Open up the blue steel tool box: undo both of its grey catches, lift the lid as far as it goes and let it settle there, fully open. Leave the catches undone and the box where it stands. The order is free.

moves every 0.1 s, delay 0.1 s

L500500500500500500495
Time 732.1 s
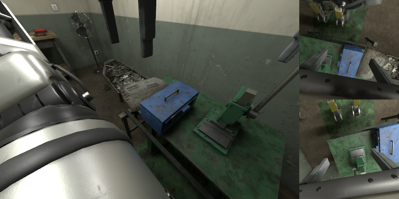C543 R557516276500600500433500574110e593494223 L486518308500600500433500574110e418486311

L499504503500494498500
L497510507499485495489
L496517511497475492500
L495524516496465489495
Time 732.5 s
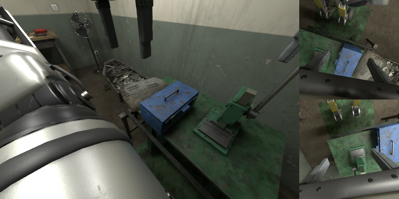C543 R557516276500600500433500574110e593494223 L485523311508600499418507557099e414493312

L497526517495462489500
L500525516493464489500e486546513
L501523515492466490494e491546513
L503521512492470492500e491532503
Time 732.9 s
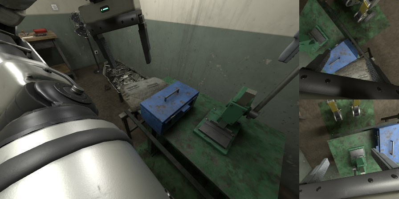C543 R557516276500600500433500574110e593494223 L485534319525597498403526504088e407514318

L504521511491472494500e484505480
L505522511489470494494e481490468
L507525513487466493500e485488472
L510527514485463493495
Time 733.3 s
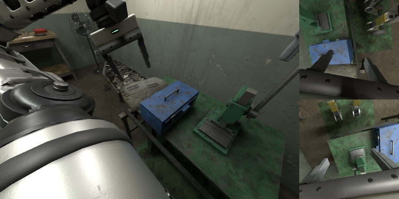C543 R557516276500600500433500574110e593494223 L488544324537593496416531455082e400513309

L513528514484463494500
L515528513483464496494
L516527511482464497500
L516526510482464498495
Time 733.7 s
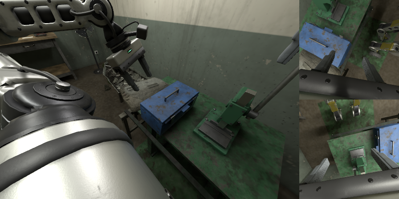C543 R557517276500600500433500574110e593494223 L494557329546589496457517411071e401509308

L517526509482464499500
L519526508481464501494
L520525507481464502500
L521525507482464503495
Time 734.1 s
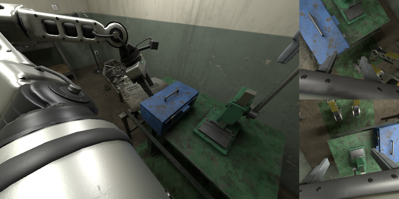C543 R557517276500600500433500574110e593494223 L502568333547588496511489401060e407509317

L522525506482464505500
L518522504485469505500e518528528
L512515503491479503500e513527518
L508508502494486502500e507534512
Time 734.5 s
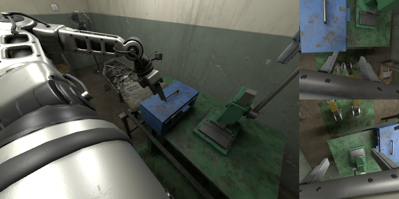C543 R557517276500600500433500574110e593494223 L509577335543590496550472418055e414517327

L506507503495488502500e507559511
L506507503495489503500e512566510
L508507502495489502500e516547507
L509509501495487503500
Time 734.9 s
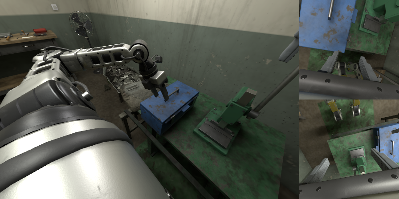C543 R557516276500600500433500574110e593494223 L513579336541591497565468431055e418538332

L513515502492478506500
L518522502488468509500
L522524502488463511500
L522524502489461512500
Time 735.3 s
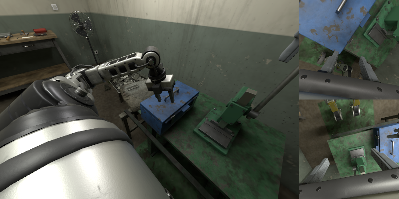C543 R557516276500600500433500574110e593494223 L520589337530595498592470474055e436560336

L520525501491461512500
L518526500493460512500e538516501
L517527500495460513500e534507503
L515527500497461513500e532501504
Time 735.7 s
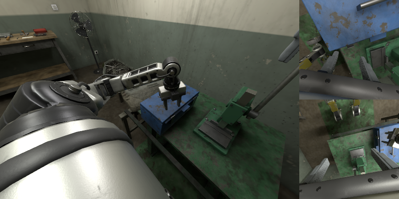C543 R557516276500600500433500574110e593494223 L528599337515599499595486528055e449567337

L511523499499467510500e524498503
L507517498500476507500e517499501
L503510499500487504500
hold
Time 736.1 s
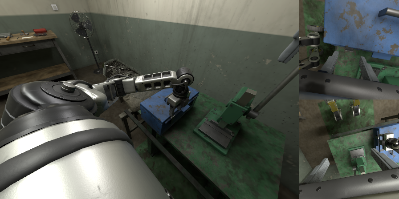C543 R557516276500600500433500574110e593494223 L532608337500600500575500566055e461567338

L500500500
hold
L500502500500500500494
L500516500
L500530499500500500493
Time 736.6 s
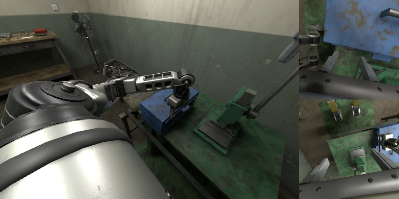C543 R557516276500600500433500574110e593494223 L532610337500600500574500567049e461569338

L500528499
L500517500
L500508500
hold
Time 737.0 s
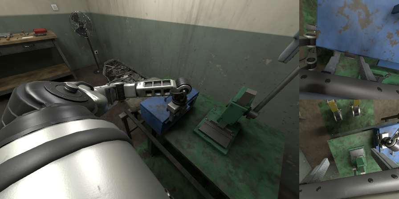C543 R557516276500600500433500574110e593494223 L532620337500600500574500567046e461571336

hold
L500499500500500500475
hold
hold
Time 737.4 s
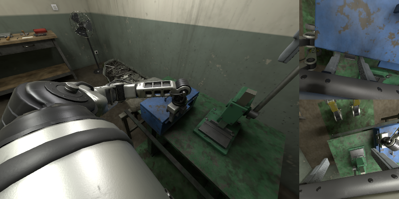C543 R557516276500600500433500574110e593494223 L532620337500600500574500567032e461571336

hold
L501500499
L504501496
L509503491
L514508486499500499500
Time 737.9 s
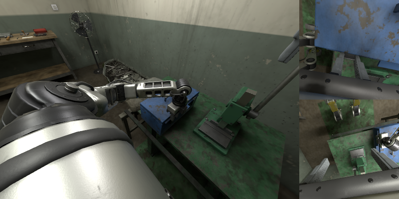C543 R557516276500600500433500574110e593494223 L533620336499600501574500567026e462572336

L516513483
L515519484
L512523487499500500505
L508526491
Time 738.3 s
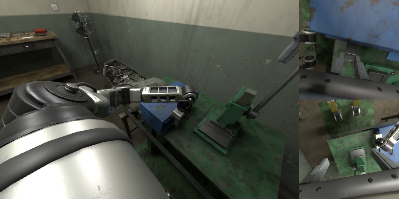C543 R557516276500600500433500574110e593494223 L539625330500600501574500567026e467575333

L505526494
L502523498
L499518501
L499510501
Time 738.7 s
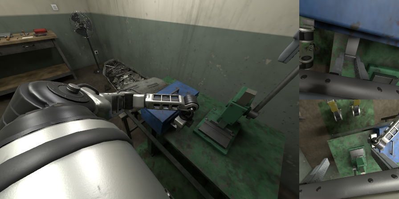C543 R557516276500600500433500574110e593494223 L542635327500600500574500567026e470579330

L499504501
L499501501
hold
L499501501500500500519
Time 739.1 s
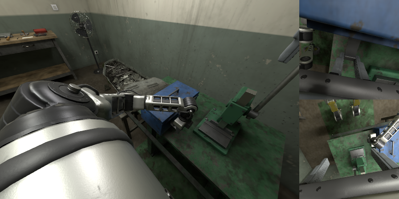C543 R557516276500600500433500574110e593494223 L542638327500600500574500567026e470580330

hold
hold
hold
L500496500500500499503
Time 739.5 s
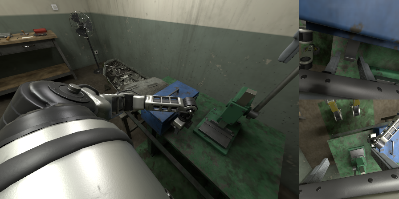C543 R557516276500600500433500574110e593494223 L541638327500600500574500567045e469580330

L501481500501500497500
L502466500502500496504
L504461503503500495500
L506464509503500494493
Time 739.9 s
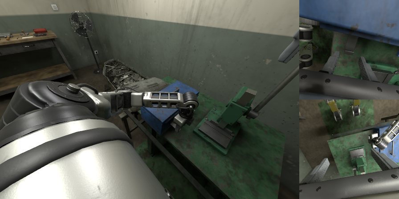C543 R557516276500600500433500574110e593494223 L542625328506600503574494567052e467576332

L511471516502501494500
L517477524503501494492
L523484532504500493500
L527489537504500492491
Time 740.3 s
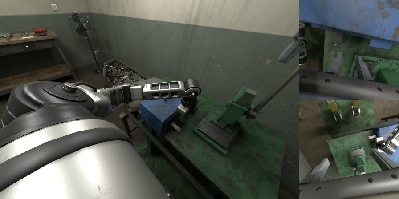C543 R557516276500600500433500574110e593494223 L548615336514599507573485566037e468573335

L529492539504501492500
L529493539504501492491
L528493538504501492500
L528492538504501492491
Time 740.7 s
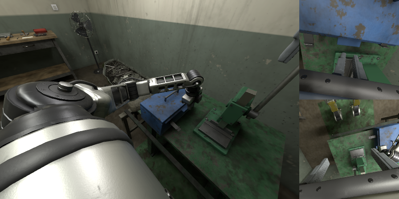C543 R557516276500600500433500574110e593494223 L562611355527595513571471564019e476569336

L528491539504500491500
L529492539504500491491
L528493539505501492500
L526493537505501493500
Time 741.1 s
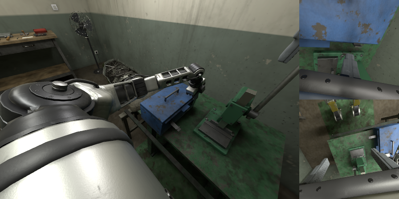C543 R557516276500600500433500574110e593494223 L573608370537591517568461562000e484566336

L516495523503500495500
L505499508
L500501501
hold
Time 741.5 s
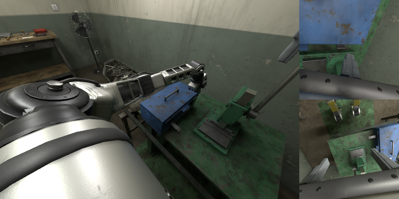C543 R557516276500600500433500574110e593494223 L578607379543588520566455560000e491562335

hold
hold
L499513500
L498524501
L498523501
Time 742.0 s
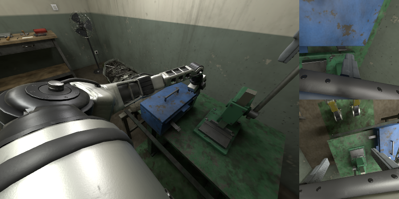C543 R557516276500600500433500574110e593494223 L578611379542588520566455560000e491563335

L500514499
L504508495501500501500
L508506490502499502500
L512511485503498503500
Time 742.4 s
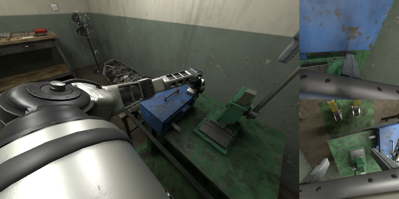C543 R557516276500600500433500574110e593494223 L580616377542588522566454560000e492565333

L514516483504497504500
L512523485505496505500
L509528488505496506500
L505530493504496506500
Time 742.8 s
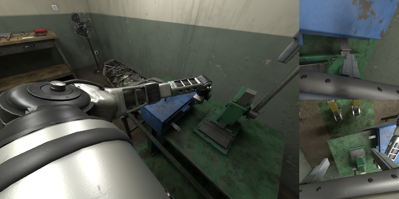C543 R557516276500600500433500574110e593494223 L585622371536589529566454560000e498567329

L505525494504497504500
L503520496504498504500
L501516499504498503500
L500509500
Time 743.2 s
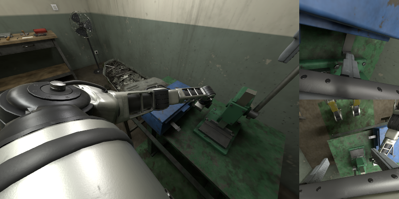C543 R557516276500600500433500574110e593494223 L587633368528589536566455560000e506568322

hold
hold
hold
L498490496498500502514
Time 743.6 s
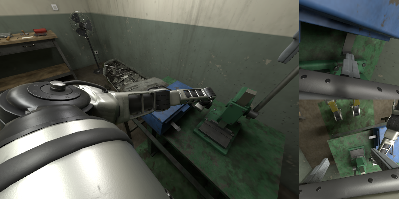C543 R557516276500600500433500574110e593494223 L587633369528588538566454559000e507568321

L496474493497499505517
L493463492497499506500
L489464489497499507523
L482472489496499509500
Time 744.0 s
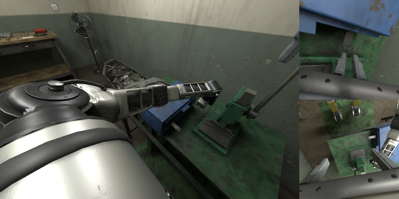C543 R557516276500600500433500574110e593494223 L584622365521591535569461561031e505566325

L474480488495499512531
L466486485494499515500
L458491483493499517532
L454494484492498518500
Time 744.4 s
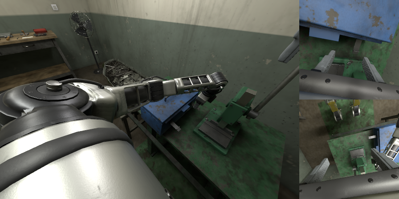C543 R557516276500600500433500574110e593494223 L572614359502596528573479565086e501563329

L456496486492498517500e487495511
L472498491495499511500e492494508
L489498497
hold
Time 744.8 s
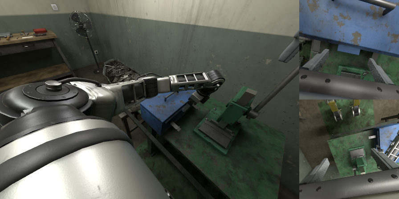C543 R557516276500600500433500574110e593494223 L557612354483597520574499567102e495562333

hold
L499517502500500501491
L498531504500500501488
L497528504500500500500
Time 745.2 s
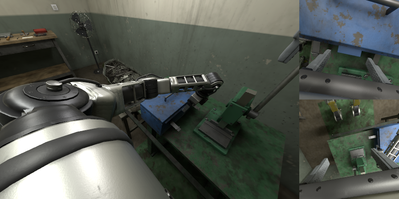C543 R557516276500600500433500574110e593494223 L557617355482596519574500567090e495563332

L497517502
L498508501
hold
hold
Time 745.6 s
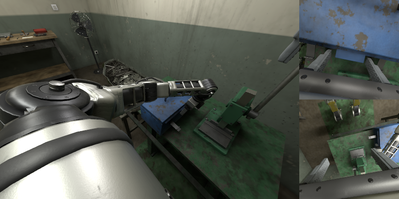C543 R557516276500600500433500574110e593494223 L556624356483597519574500567090e495566331

L500500500500500500474
hold
hold
hold
L500499499
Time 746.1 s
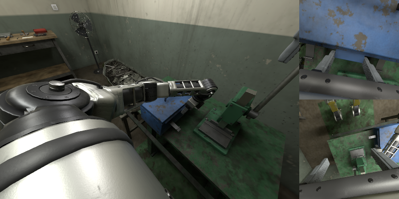C543 R557516276500600500433500574110e593494223 L556624356483597520574500567070e495566331

L499494499500500500493
L498487499500500501504
L497475501501500502500
L495465504502500502500
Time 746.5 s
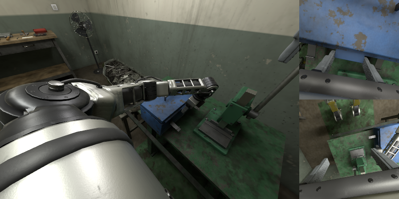C543 R557516276500600500433500574110e593494223 L555618356482596520574500567070e494564332

L493458508503500502500
L489455511504500503500e495474514
L486455514504500503500e491465517
L483458517503500503500e488461517
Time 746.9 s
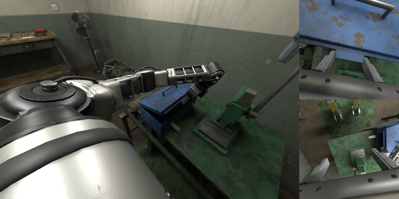C543 R557516276500600500433500574110e593494223 L552602359480595523574500567070e492557336

L480460520503500504500e487461515
L478462523503500504500e486461512
L476465526503500503500e483464510
Re500500500 L474468528503500503500e482472507
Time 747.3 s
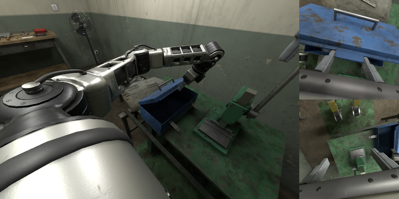C543 R557516276500600500433500574110e592494223 L544585368476593527574500567070e487540343

L473473530503500503500
L471477532504500503500
L470481533503500503500
L468484534503500503500
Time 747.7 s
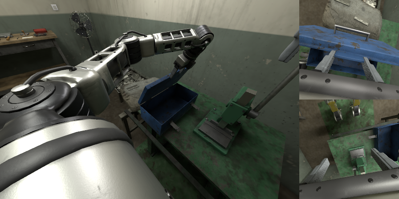C543 R557516276500600500433500574110e593494223 L530572383472591531574500567070e477530346

L468489534503500503500
L469493532503500503500
L472494529503499503500
L475497526503500503500
